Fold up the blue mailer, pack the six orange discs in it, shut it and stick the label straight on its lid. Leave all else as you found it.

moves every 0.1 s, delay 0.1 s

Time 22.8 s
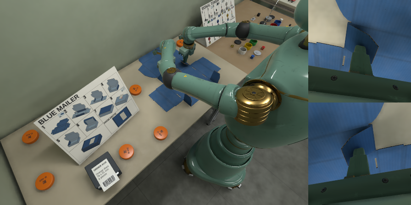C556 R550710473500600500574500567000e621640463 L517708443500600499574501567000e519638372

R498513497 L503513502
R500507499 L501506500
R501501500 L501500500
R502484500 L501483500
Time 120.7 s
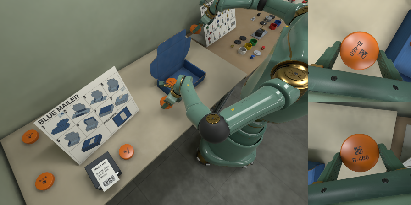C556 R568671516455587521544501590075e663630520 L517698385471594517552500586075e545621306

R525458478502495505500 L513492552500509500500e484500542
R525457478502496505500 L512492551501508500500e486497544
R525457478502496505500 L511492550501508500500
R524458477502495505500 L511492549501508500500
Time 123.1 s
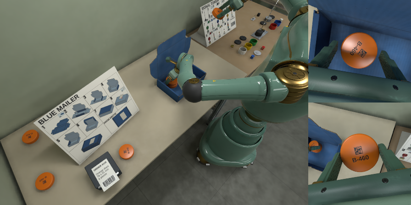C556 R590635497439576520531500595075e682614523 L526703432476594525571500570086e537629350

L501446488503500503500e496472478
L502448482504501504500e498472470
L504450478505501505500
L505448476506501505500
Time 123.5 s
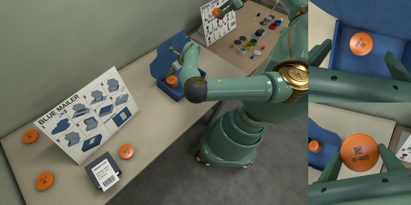C556 R590635497439576520531500595075e682614523 L527681426471591529572500569110e535618341

L505448476506501505500
L504449477506501505500
L503450478506501506500
L504450478505501506500
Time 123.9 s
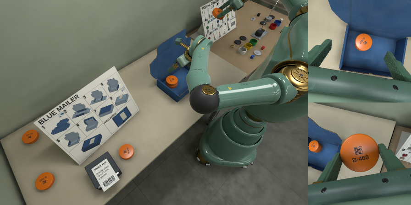C556 R590635497439576520531500595075e682614523 L529660416465585538573500568110e537609325

L505449477505501506500
L506449477506501505500
L506453477506501505500
L504471485
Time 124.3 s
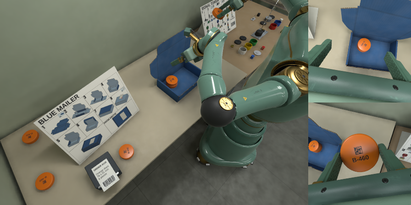C556 R590635497439576520531500595075e682614523 L531639407458578546574500567110e543603311

L502489494
L500498500
hold
hold
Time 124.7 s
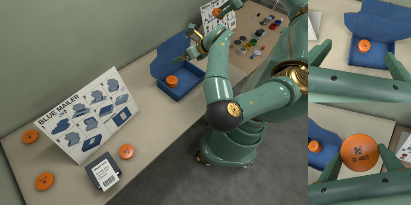C556 R590635497439577520531500595075e682613523 L531634404457577547574500567110e545601307

B500502499
B499505496
B498510493
B497514491
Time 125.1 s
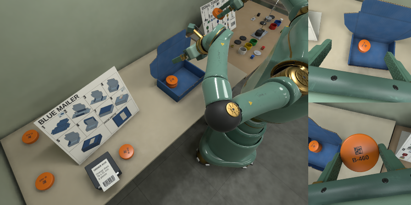C556 R591635496439576520532500595075e683613521 L531634404458577548575500566110e543601306

B497518488
B496522485
B496526483
B495529481
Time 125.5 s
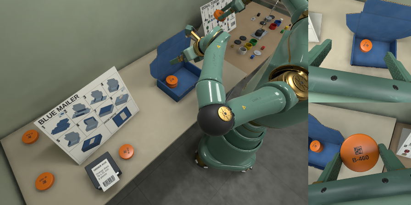C556 R591635491440576522535500594075e684613515 L528634401459577549577500563110e539601303

B494533478
B494536475
B494539473
B493542472
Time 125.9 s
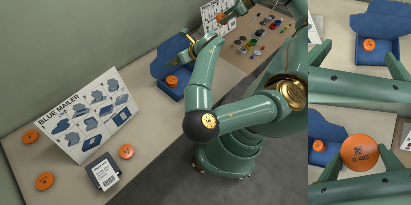C556 R593635482441576526541500591075e687613500 L524634397463577552581500558110e528601299

B493546470
B493548468
B492550466
B491552465
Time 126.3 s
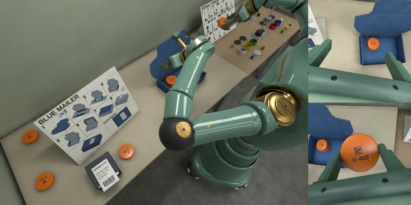C556 R593635469444576532549500587075e689613480 L517634391468577555586500550110e513601293

B492554464
B492555463
B491556462
B491557462
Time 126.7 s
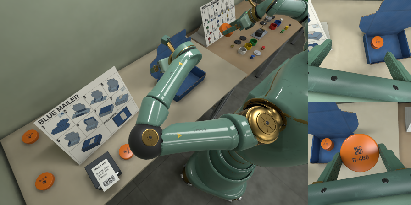C556 R592635455448576538558500581075e689613455 L508634385474577558591500541110e494601289

B491558462
B491558462
B491558461
B492557461
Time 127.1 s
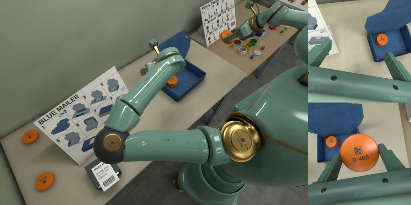C556 R590635440452576543567500574075e686613429 L498634380481577561595500530110e473601286

B492557462
B491556463
B491555463
B492553464
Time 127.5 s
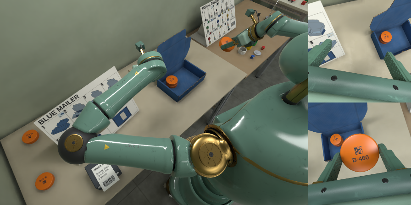C556 R586635425457576548575500566075e680613404 L488634376488577563598500519110e453601285

B492551466
B492548468
B493546469
B493543471
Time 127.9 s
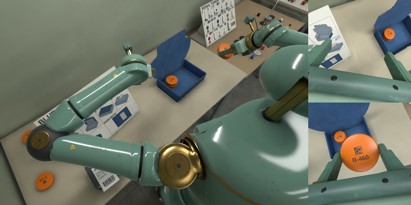C556 R581635413462576552581500558075e672613382 L479634374494577563600500509110e434601287

B493541473
B494538474
B495534477
B495531479
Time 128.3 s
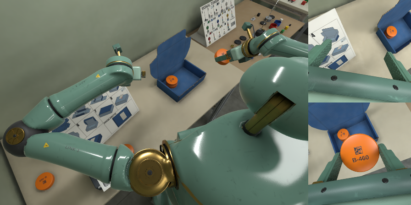C556 R576635402467576555586500551075e663613361 L470634372499577564600500501110e416601290

B495527482
B496524484
B497520487
B497516490
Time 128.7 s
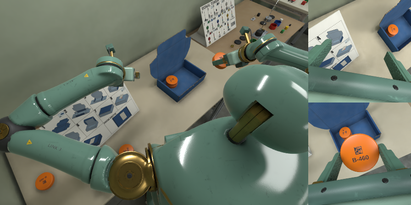C556 R573635397470576557588500547075e658613354 L466634372502577564600500496110e409601292

B498511493
B499507495
hold
hold
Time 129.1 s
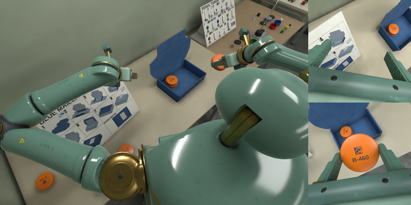C556 R571635395471576557589500545075e655613349 L464634372504577564600500494110e405601293

hold
hold
hold
L479500492499497500500
L458500485498494499500
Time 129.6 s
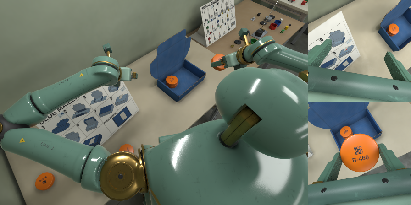C556 R571635395471576557589500545075e655613349 L464634372503577564600500494110e405601294

L447501481497493498500
L446502481497493499500
L446503483497492499500
L445503483497492499500
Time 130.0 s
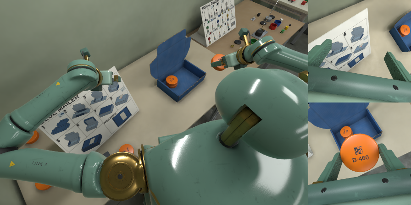C556 R571635395471576557589500545075e655613349 L444634365499579561600498503110e401607276

L445503483497492499500
L445502484497492500500
L446503484497492500500
L446504483497493499500
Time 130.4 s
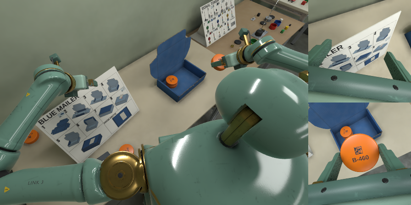C556 R571635395471576557589500545075e655613349 L421635358494582557599497515110e401611261

L446504481497493499500
L446502481497492499500e502506486
L446502481497492500500e501505491
L446503482497492500500e502503493
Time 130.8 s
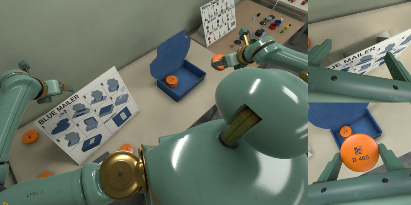C556 R571635395471576557589500545075e655614349 L398637351490584553597496525110e403613253

L446502482497492500500e501501496
L447501482497492499500e500500501
L447500483497492499500e498498505
L446500485497492500500e497496509
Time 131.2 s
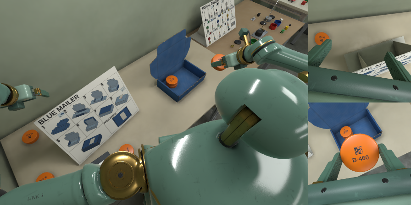C556 R571635395471576557589500545075e655614349 L375638343486587548593496536110e403614251

L446501485497492500500e497495514
L447503485497492500500e496495517
L452508486497492500500
L459514488497492500500
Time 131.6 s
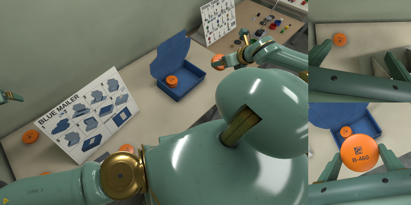C556 R571635395471576557589500545075e655614349 L353639336482589542589496546110e402612257

L472527492497492500500
L485539495497492500500
L495548497497492500500
L500552499498493500500
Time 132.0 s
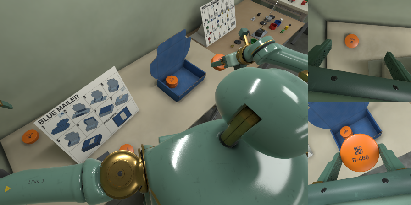C556 R571635395471576557589500545075e655614349 L340650332479591536583497556110e401612262

L502555500498493500500
L502556499497493499500
L502555500497493499500
L502556500498492499500
